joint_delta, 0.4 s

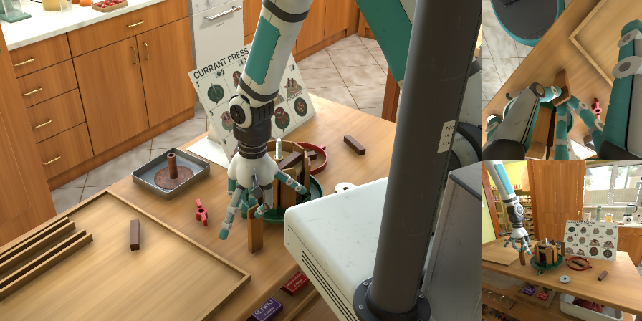R joints -21 32 127 0 21 4, 436 143 121, 0 0 -100, 96 28 0, 16, tips 0 -15 147, 113 -37 129, 10 14 147, -9 13 147, -113 -37 129. Torso joints 830. Base. Camera -372 504 847, 77 -32 -56, -40 -92 -3

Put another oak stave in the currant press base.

R501503500500497499484t500505500i501500499m495493500r504495500l500500500 B500500500
